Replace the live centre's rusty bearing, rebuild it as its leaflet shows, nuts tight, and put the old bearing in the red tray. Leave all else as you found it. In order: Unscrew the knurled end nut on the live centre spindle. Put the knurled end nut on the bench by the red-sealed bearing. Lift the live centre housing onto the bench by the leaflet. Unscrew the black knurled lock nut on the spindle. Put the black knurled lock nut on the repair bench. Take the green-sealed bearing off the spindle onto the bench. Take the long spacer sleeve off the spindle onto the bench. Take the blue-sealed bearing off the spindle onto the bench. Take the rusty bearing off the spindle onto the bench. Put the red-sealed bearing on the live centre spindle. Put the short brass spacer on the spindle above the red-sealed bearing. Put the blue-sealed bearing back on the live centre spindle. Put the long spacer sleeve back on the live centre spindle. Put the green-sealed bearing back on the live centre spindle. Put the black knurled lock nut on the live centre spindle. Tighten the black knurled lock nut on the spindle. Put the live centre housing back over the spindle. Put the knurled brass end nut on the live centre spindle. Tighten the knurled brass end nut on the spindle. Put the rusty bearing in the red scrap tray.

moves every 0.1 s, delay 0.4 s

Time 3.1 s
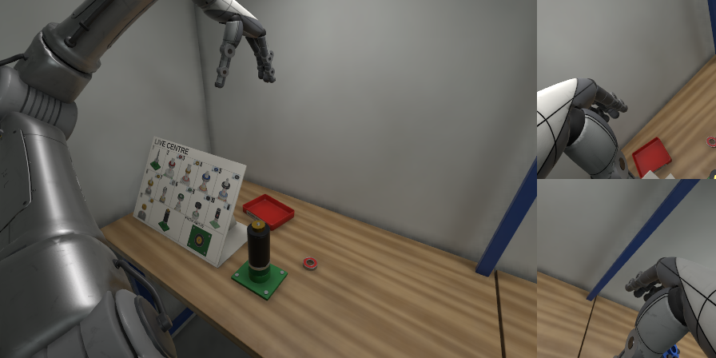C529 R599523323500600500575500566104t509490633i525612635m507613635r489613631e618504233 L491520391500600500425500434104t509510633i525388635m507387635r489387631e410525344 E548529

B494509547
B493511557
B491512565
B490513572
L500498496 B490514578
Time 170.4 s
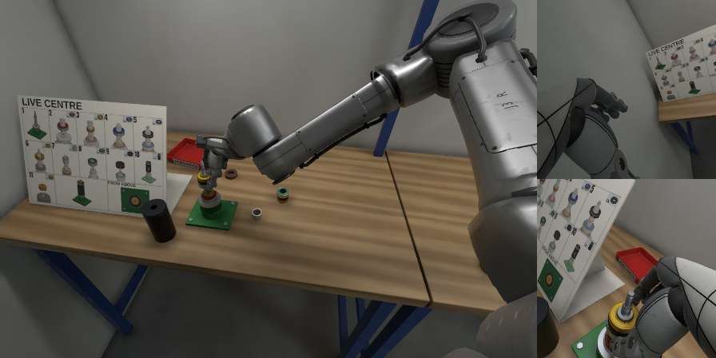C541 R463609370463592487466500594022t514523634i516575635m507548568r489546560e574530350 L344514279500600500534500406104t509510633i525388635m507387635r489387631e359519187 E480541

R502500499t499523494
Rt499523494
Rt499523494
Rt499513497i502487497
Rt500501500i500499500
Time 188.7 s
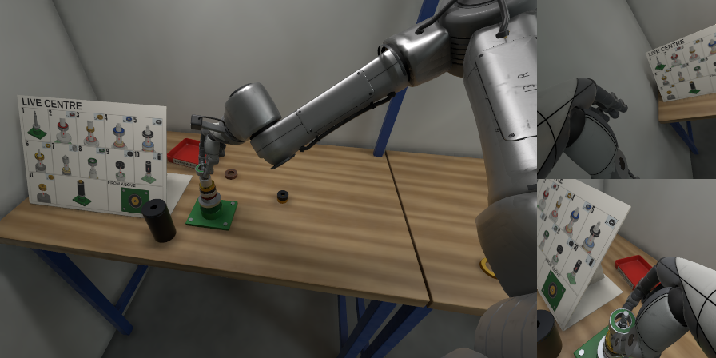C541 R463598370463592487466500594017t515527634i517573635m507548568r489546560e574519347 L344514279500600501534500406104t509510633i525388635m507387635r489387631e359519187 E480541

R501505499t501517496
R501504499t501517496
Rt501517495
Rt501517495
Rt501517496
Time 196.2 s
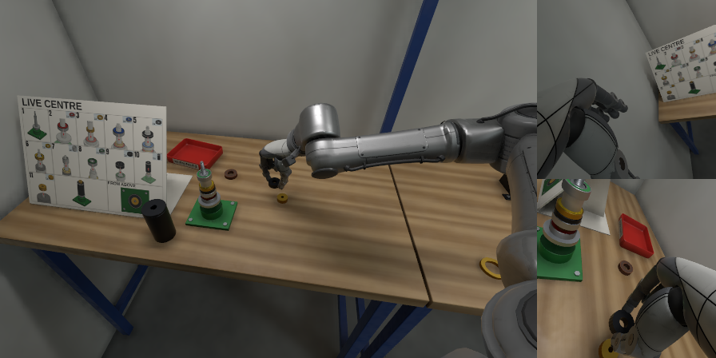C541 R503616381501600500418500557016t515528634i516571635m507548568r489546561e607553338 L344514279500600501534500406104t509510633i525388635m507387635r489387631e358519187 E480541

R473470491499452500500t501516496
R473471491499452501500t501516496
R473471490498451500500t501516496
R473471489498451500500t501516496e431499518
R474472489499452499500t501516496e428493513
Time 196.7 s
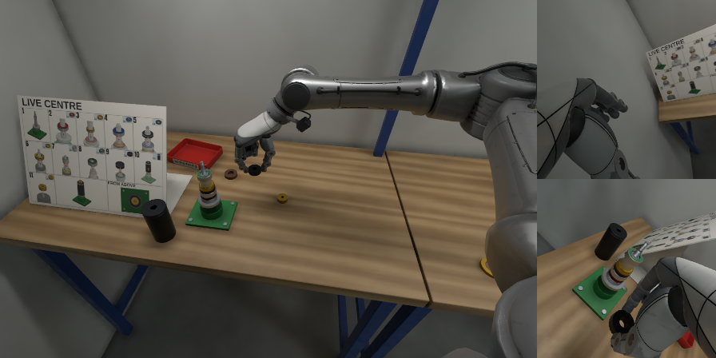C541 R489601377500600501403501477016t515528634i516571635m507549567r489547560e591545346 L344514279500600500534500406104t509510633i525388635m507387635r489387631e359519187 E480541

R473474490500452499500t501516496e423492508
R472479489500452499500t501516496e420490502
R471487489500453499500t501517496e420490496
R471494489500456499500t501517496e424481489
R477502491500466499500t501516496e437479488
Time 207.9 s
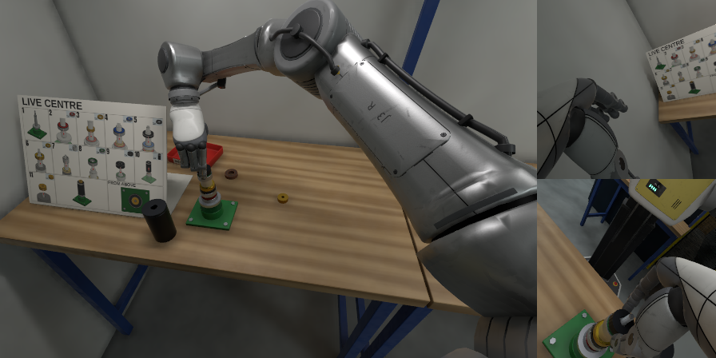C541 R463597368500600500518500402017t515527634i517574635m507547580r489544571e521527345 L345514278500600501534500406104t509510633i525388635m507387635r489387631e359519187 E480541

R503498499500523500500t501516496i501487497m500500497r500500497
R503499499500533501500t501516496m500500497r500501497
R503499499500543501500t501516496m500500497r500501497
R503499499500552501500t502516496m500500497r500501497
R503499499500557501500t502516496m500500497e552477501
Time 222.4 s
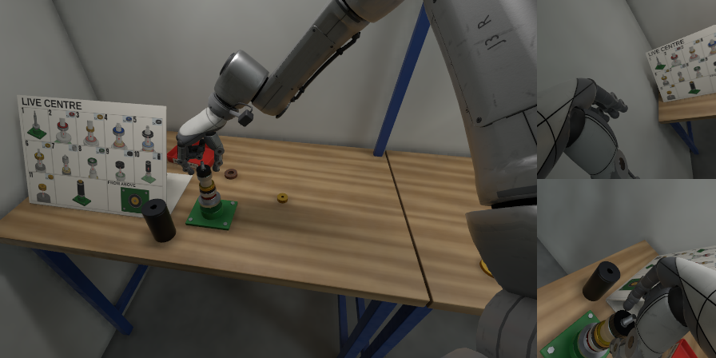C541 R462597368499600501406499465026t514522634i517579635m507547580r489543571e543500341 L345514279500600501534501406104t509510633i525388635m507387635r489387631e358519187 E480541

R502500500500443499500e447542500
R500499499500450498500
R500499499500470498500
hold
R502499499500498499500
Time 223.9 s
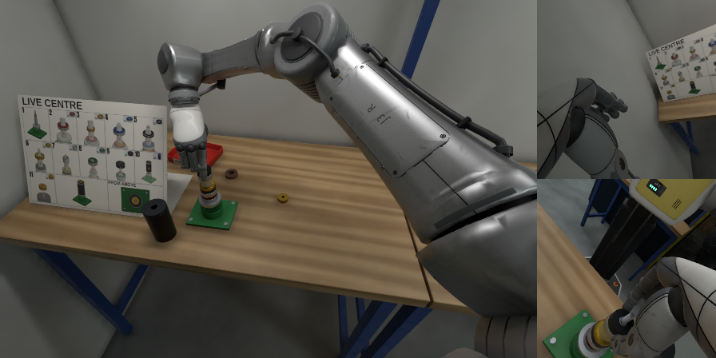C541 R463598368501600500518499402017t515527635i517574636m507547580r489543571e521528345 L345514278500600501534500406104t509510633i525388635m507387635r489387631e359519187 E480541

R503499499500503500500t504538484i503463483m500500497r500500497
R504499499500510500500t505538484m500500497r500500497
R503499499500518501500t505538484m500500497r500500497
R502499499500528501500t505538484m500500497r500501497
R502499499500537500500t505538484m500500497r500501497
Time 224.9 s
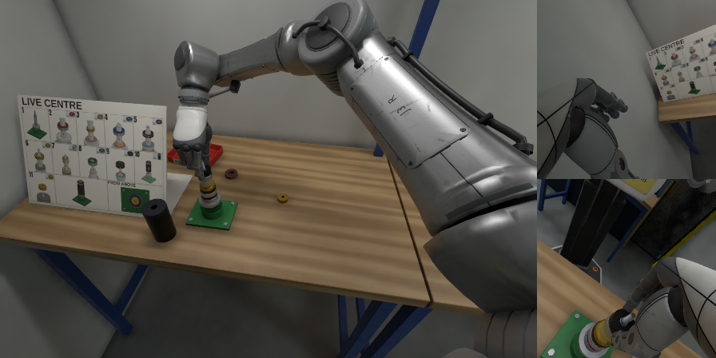C541 R463598368501600500464500407014t515529634i516571635m507547571r489545562e536524349 L345514278500600501534500406104t509510633i525388635m507387635r489387631e359519187 E480541

R502499499501553502500t505538484
R502499499501552501500t504538484
R502499499500552501500t504538484
R501499498500552501500t504538484
R500498498500549501500t504538484
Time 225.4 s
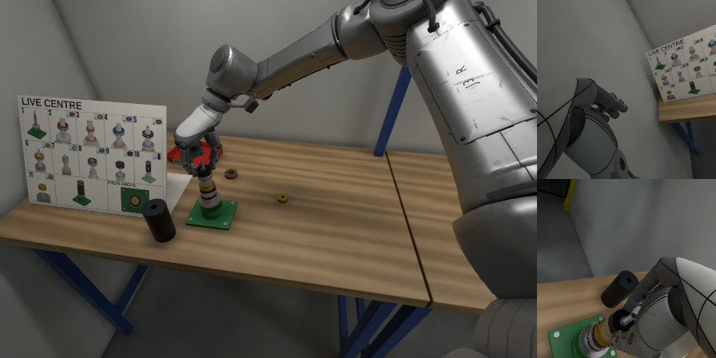C541 R462598368501600500407500463014t515529634i516571635m507548568r489546560e556510346 L344514278500600501534500406104t509510633i525388635m507387635r489387631e359519187 E480541

R501498498501540500500t504539484e462463474
R501498498502530500500t504539484
R502499498502526499500t504540483i507465484e476485486
R502499498501526499500t504539483
R501499499501534499500t504539483e468490485
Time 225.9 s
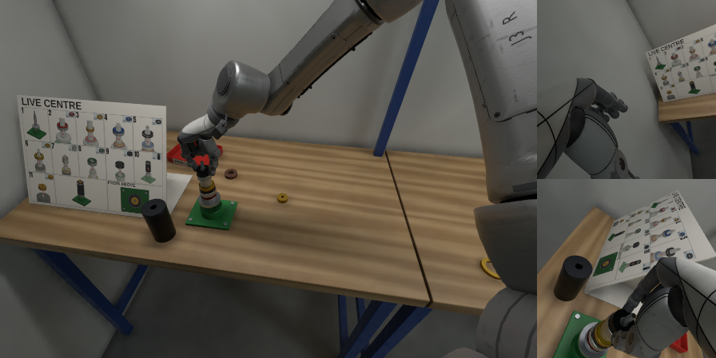C541 R462598369499600499413500549015t515529634i516571635m507549568r489546560e547489334 L344514278500600500534500406104t509510633i525388635m507387635r489387631e359519187 E480541

R500498499501545500500t504538483e467496489
R501499499501551500500t504539484e471507498
R501499499501551499500t504539483e476518508
R501499499500546498500t504539484e478521509
R501499499500539498500t504539483
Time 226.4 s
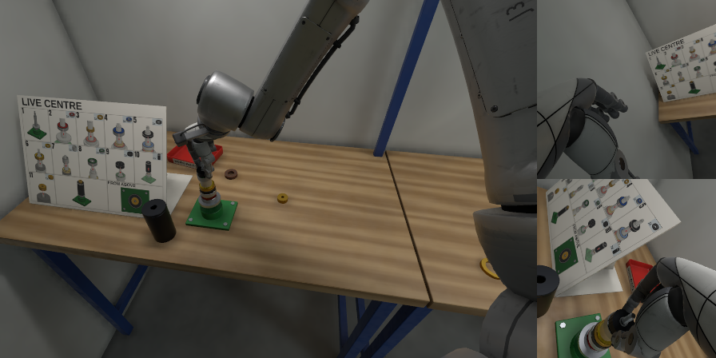C541 R462598369499600500451500587015t515529634i516571635m507549568r489546560e534484327 L344514279500600500534500406104t509510633i525388635m507387635r489387631e359519187 E480541

R501499498500529499500t504539484
R501499498501521499500t504539484
R501499499501517499500t503539483
R501499499500517499500t503539483
R501499499500517500500t503539483
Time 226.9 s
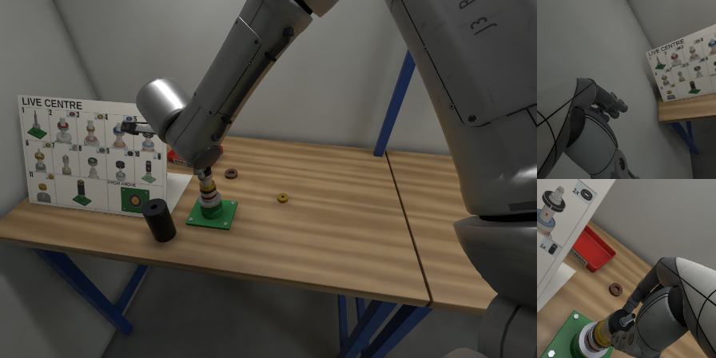C541 R463598369500600500528500596015t515529634i516571635m507549568r489546560e524490329 L345514279500600500534500406104t509510633i525388635m507387635r489387631e359519187 E480541

R501499499500516500500t503539483
R501499499500516500500t503538483i507464483
R501499499500516500500t503539484
R501499499500516500500t503539484
R501499499500516500500t503539484
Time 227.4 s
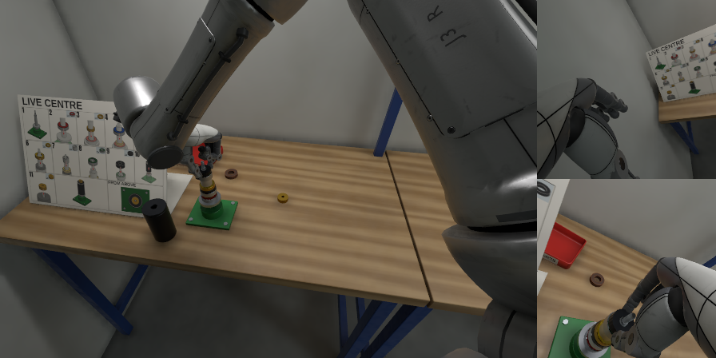C541 R463598369500600500555500583015t515529634i516571635m507549568r489546560e517492328 L345514279500600500534500406104t509510633i525388635m507387635r489387631e359519187 E480541

R501499499500516500500t503539483e485508498
R501499499500516500500t503539483
R501499500500513500500t503539483
R501499500500509500500t503539483
R501499500500506500500t503539484
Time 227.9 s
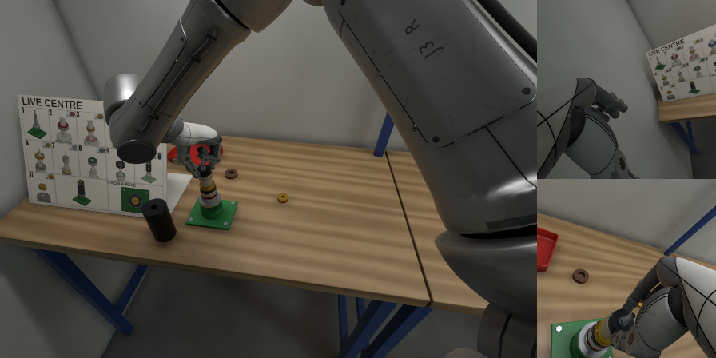C541 R463598369500600500576500565015t515529634i517571635m507549568r489546560e512495327 L345514279500600500534500406104t509510633i525388635m507387635r489387631e359519187 E480541

R501499500500506500500t503539483
R501499500500506500500t503539484
R501499499500506500500t503539484
R501499500500506500500t503539484
R501499500500506500500t503539483
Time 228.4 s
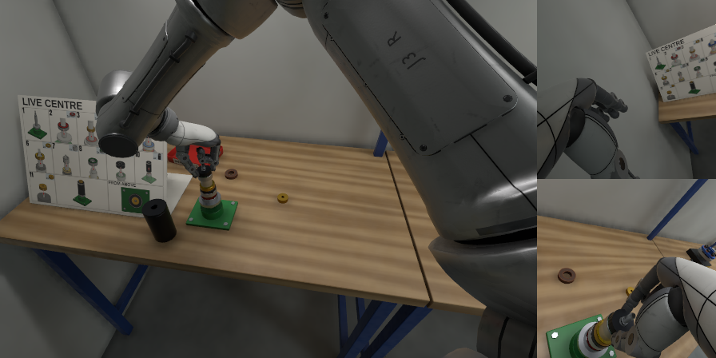C541 R463598369500600500586500551015t515529634i517571635m507549568r489546560e509498327 L345514279500600501534500406104t509510633i525388635m507387635r489387631e359519187 E480541

R501499499500506500500t503539484
R501499499500500500500t503539484
Rt503539484
Rt503539483
Rt503539483
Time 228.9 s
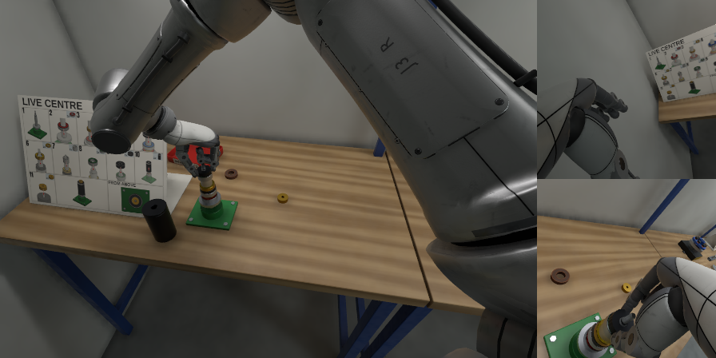C541 R463598369501600500590499543015t515529634i517571635m507549568r489546560e508499327 L345514279500600501534500406104t509510633i525388635m507387635r489387631e359519187 E480541

Rt503539483
Rt503537485i505466485
Rt501519495i502483495
Rt500499500i501500500
R502498499i500501500
hold
Rt500500499i499500500
R501498499t500499500i500501500
R501496499t499495500i500505500m500500501r500500501
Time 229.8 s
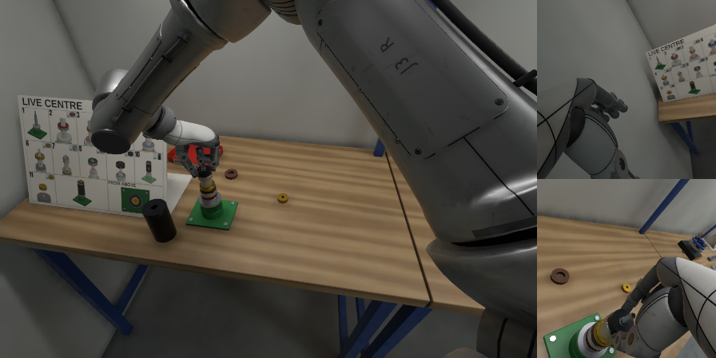C541 R463598369501600500590499544017t515527634i518573636m507549568r489546560e509499327 L345514279500600501534500406104t509510633i525388635m507387635r489387631e359519187 E480541

R501495500t499492500i500509500m500499506r500498505
R502489500t499491500i499511500r500497507
R502481500t499491500i499511500m500500506r500498507
R501472499500499500500t498491500i499510500m500500506r500499506
R499464498500496501500t499490500i500510500m500500506
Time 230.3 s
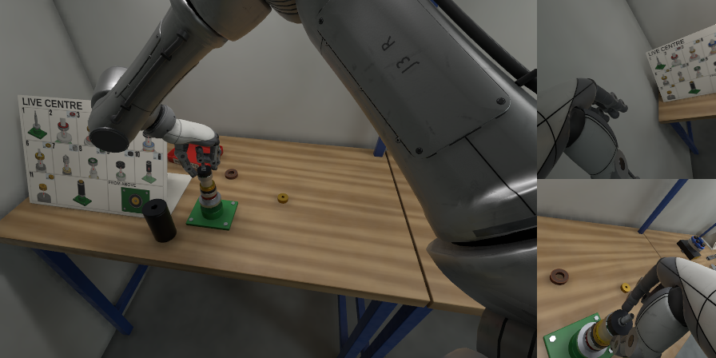C541 R463596369501600500590499544028t514520634i517581636m507548571r489545564e509498327 L345514279500600501534500406104t509510633i525388635m507387635r489387631e359519187 E480541

R491474493500484500500m500499504
R479495486500467500500i500503500e501490492
R471514481500455500500m500500501e498495495
R468521478500451501500
R468522477500450501500
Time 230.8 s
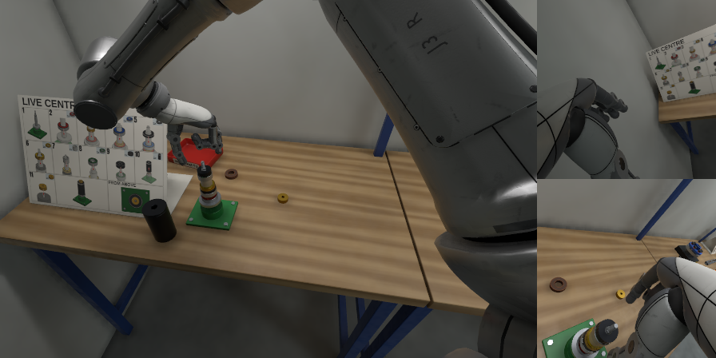C541 R462584368500600500585500552048t512508634i517595636m507547579r489543571e513491324 L345514279500600500534500406104t509510633i525388635m507387635r489387631e359519187 E480541

R468522478500450501500
R469522480500452501500e506512512
R471524481499454502500e506516515
R479524485499464502500
R489522491500479502500
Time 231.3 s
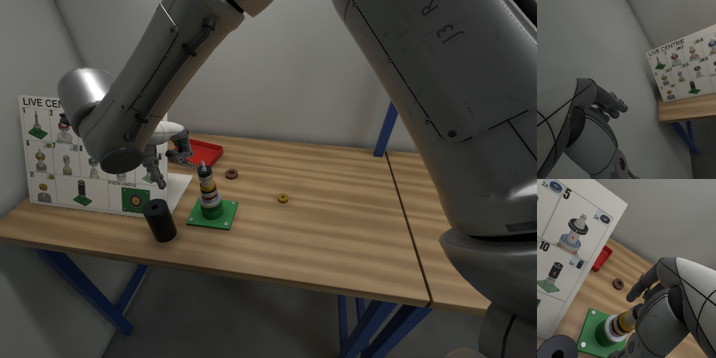C541 R445593358501600501518499598049t511506634i516596636m507547580r489543571e514491325 L345514279500600501534500406104t509510633i525388635m507387635r489387631e359519187 E480541

R497517496500491502500
R500509498
hold
hold
hold
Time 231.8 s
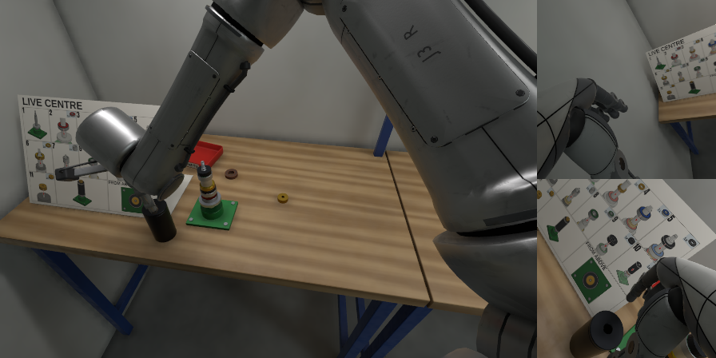C541 R435604352501600501467499594049t511506634i516596636m507547580r489543571e515498330 L345514279500600500534500406104t509510633i525388635m507387635r489387631e359519187 E480541

R501505499
R501511499499499500500
R500515499
R499516499
R499515499e491512502
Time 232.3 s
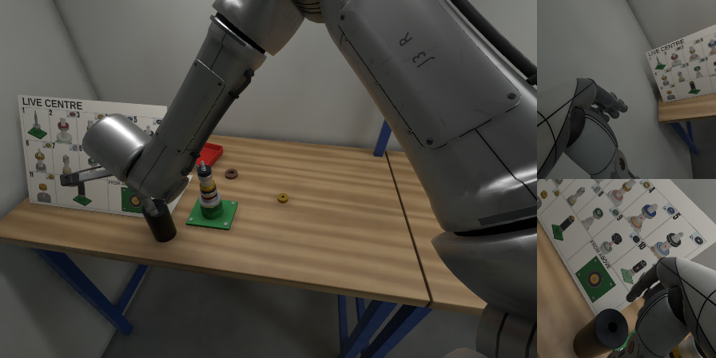C541 R435606352500600501467499594049t511506634i516596636m507547580r489543571e515499331 L345514279500600501534501406104t509510633i525388635m507387635r489387631e359519187 E480541

R500512499
R501506499
R502502499
hold
hold
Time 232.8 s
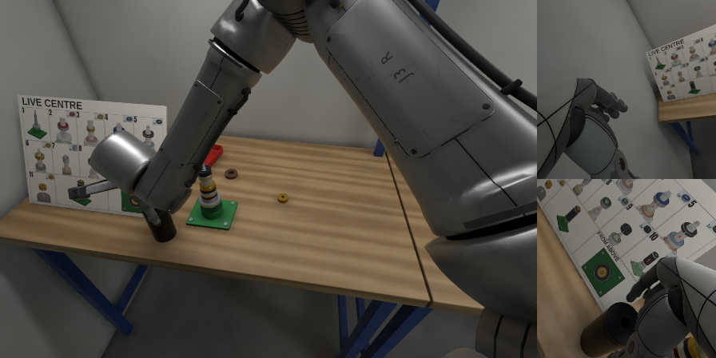C541 R434613352500600500466500594049t511506634i516596636m507547580r489543571e513505333 L345514279500600500534500406104t509510633i525388635m507387635r489387631e359519187 E480541

R502499500t500501500
R503500501501500500500t501504500i500497500
Rt501507500i500493500
Rt502510500i500490500
Rt502510500i500490500
Rt502510500i500490500
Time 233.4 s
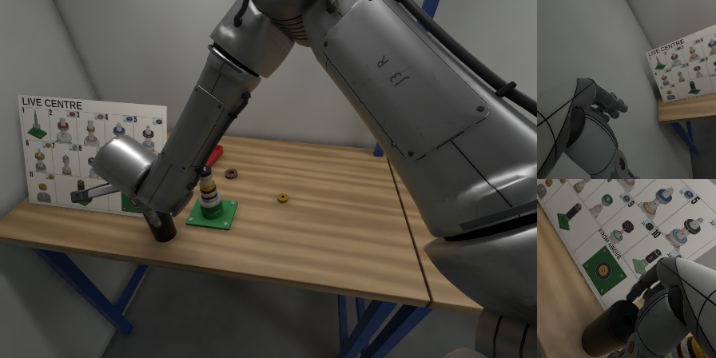C541 R434614352500600500466500594049t511507634i516596636m507547580r489543571e513506334 L345514279500600501534500406104t509510633i525388635m507387635r489387631e359519187 E480541

Rt500496500i500495500
Rt501516497i502480496m500500498r500501499
Rt503538489i505460487m500500496r500500497
Rt506554478i508448475
Rt506553479i508449476m500500497r500500497
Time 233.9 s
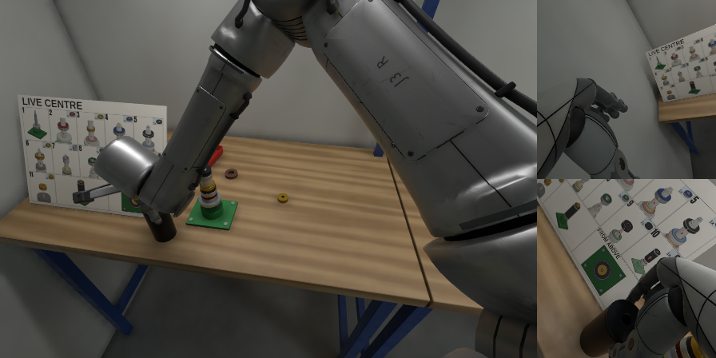C541 R434614352500600501466499594033t513516634i516585636m507547580r489543571e513506334 L345514279500600501534500406104t509510633i525388635m507387635r489387631e359519187 E480541

Rt507555476i509446473m500500497r500500497
R501496500t506552477i509443473m500500497r500500497
R501493501t506550478m500500497r500501497
R502485500t505547480i510439473m500500497r500501497
R503475499t504545480i510437472m500500497r500501497
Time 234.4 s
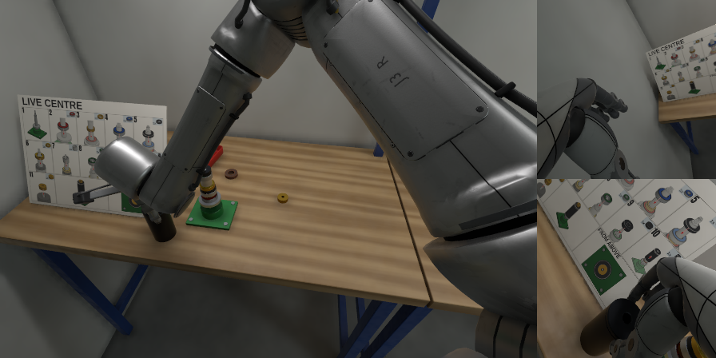C541 R435615352500600500466500594029t514522633i516586634m507547575r489543567e513506334 L345514279500600501534500406104t509510633i525388635m507387635r489387631e359519187 E480541

R505464500t504544480i510436472m500500497r500501497e509476491
R508454503t504544480m500500497e513471488
R511451506t504544480m500501498r500501499e518469488
R514451508t504544480m500501498r500502499e520471488
R515452508t504544480e521473488
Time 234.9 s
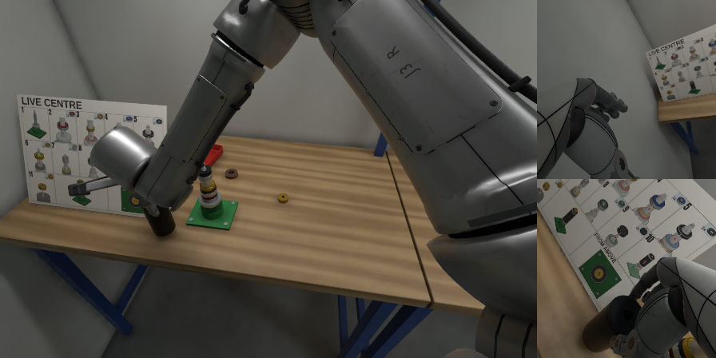C541 R435607352500600500466500594027t515525633i516589634m507547570r489545562e516500332 L345514278500600500534500406104t509510633i525388635m507387635r489387631e359519186 E480541

R514452508t503544480e521475487
R514453507t503544480e520477487
R515453507t503544480e521479488
R520456509t503544480e524482490
R525460512t503544480e527485492
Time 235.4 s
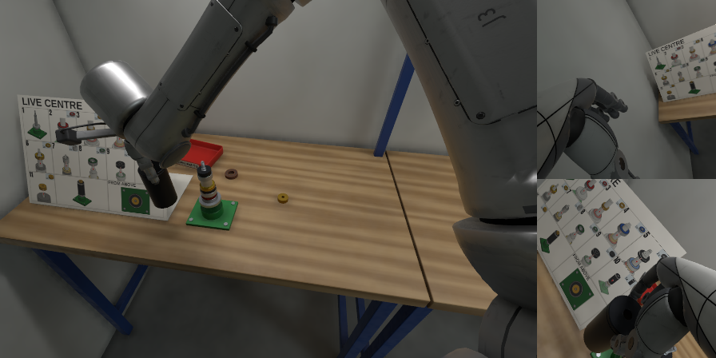C541 R441584356500600500466500594027t515525633i516589634m507548567r489547560e527485326 L345514279500600500534500406104t509510633i525388635m507387635r489387631e359519186 E480541

R531469517t503544480e530491497
R535479519t503544480e531496501
R534493519t502544480e527502505
R529503516t502544480e520505507
R518511509t502544480e508508508
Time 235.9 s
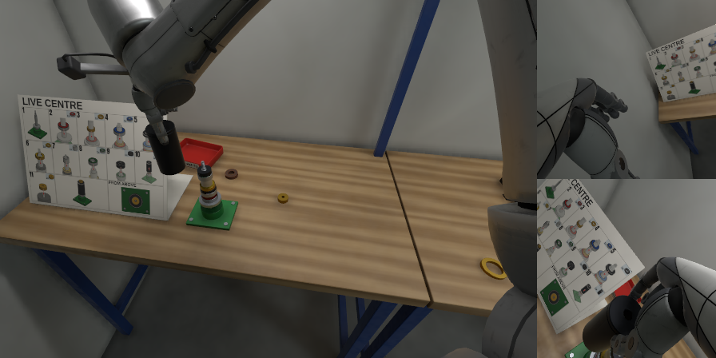C541 R452565363500600500466500594027t515525633i516589634m507548567r489547560e542476321 L345514279500600501534500406104t509510633i525388635m507387635r489387631e359519187 E480541

R507513502t502544480e499508507
R501514498t502544480e494508508
R500512498t502544480e493507507
R501506499t502544480i509436472e495505505
R502501499t502544480e497503502
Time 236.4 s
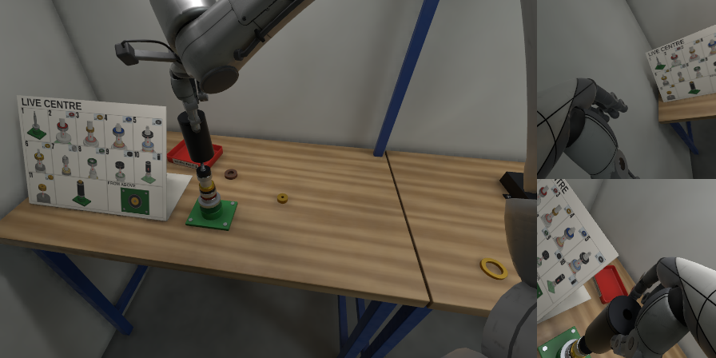C541 R462569369500600500466500594027t515525633i516589634m507548567r489547560e551478324 L344514278500600500534500406104t509510633i525388635m507387635r489387631e359519186 E480541

Rt502544480e498501501
Rt502544480
Rt502544480
R502497497t502544480
R503497494t502544480
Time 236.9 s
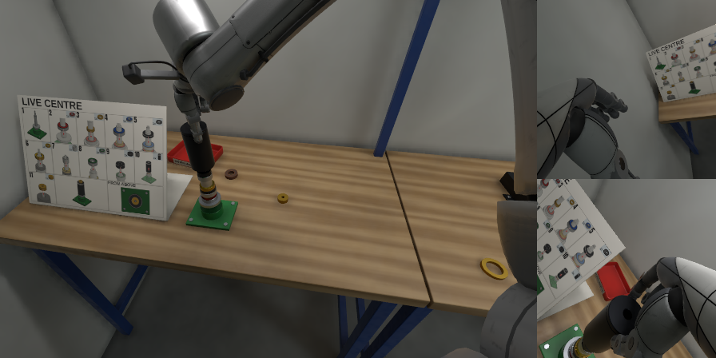C541 R462572369500600500466500594027t515525633i517589634m507548567r489547560e550480326 L345514278500600500534500406104t509510633i525388635m507387635r489387631e359519186 E480541

R504497493t501544480
R503498493t501544480
R502500496t501544480
R501502498t501544480
R501502499t501544480
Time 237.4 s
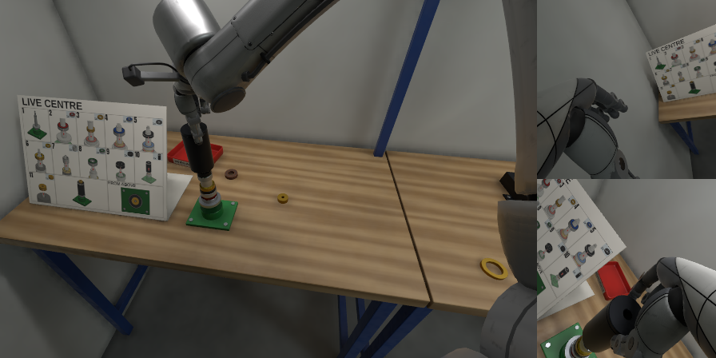C541 R463572368500600500466500594027t515525633i517589634m507548567r489547560e551480326 L345514279500600500534500406104t509510633i525388635m507387635r489387631e359520187 E480541

R502502499t501544480
R502502499t501544480
R502502499t501544480
R502502499t501544480e495503502
R502503499t501544480e496503502
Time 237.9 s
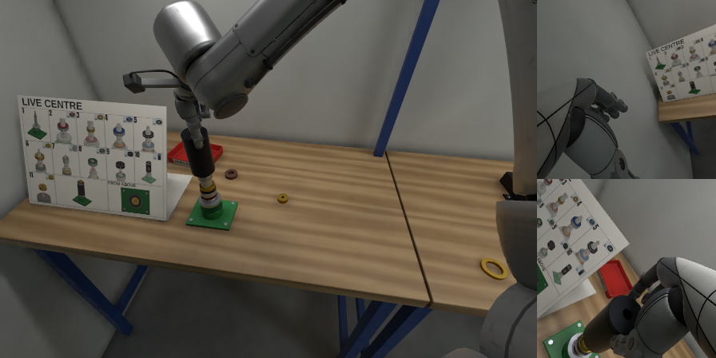C541 R463575367500600500466500594027t515525633i517589634m507548567r489547560e551481327 L345514279500600500534500406104t509510633i525388635m507387635r489387631e359520187 E480541

R502503499t501544480e496504502
R502503499t501544480e496504503
R502502499t501544480e496504503
R502502498t501544480e496504503
R502503498t501544480e497504503
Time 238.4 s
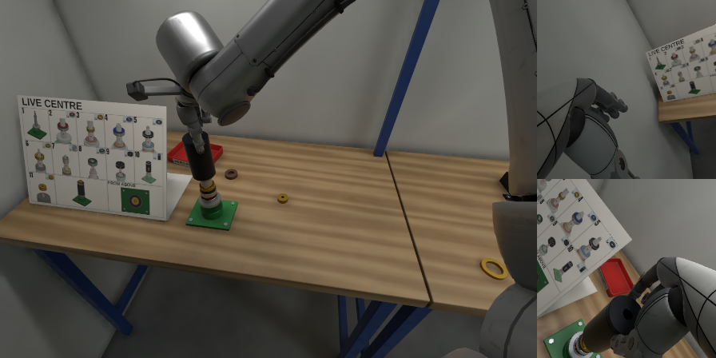C541 R463578367500600500466500594027t515525633i517589634m507548567r489547560e550482328 L345514279500600500534500406104t509510633i525388635m507387635r489387631e359519187 E480541

R502503499t501544480e496504503
R501502499t501544480e496504503
R501502499t501544480e497504503
R502502499t501544480e497504503
R502503499t501544480e497504503
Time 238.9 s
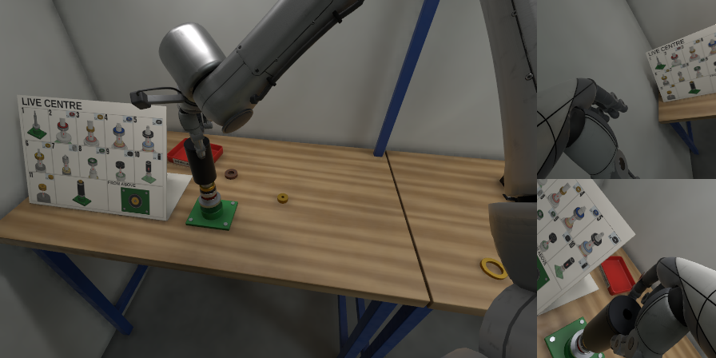C541 R463581367500600500466500594027t515525633i517589634m507548567r489547560e549484329 L345514279500600500534500406104t509510633i525388635m507387635r489387631e359519187 E480541

R502502499t500544480e497504503
R502502499t500544480e497504503
R502502499t500544480e497504503
R502503499t500544480e497505503
R502502499t500545480e497505503
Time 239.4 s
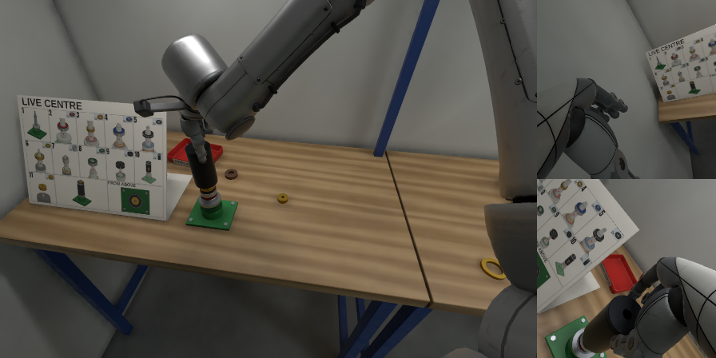C541 R463584367500600500466500594027t515525633i517589634m507548567r489547560e549486331 L345514278500600500534500406104t509510633i525388635m507387635r489387631e359519187 E480541

R502502499t500545480e497504503
R502502499t500544480e497504503
R502502499t500544480e497504503
R503502499t500544480e498504502
R503502499t500545480e498504502
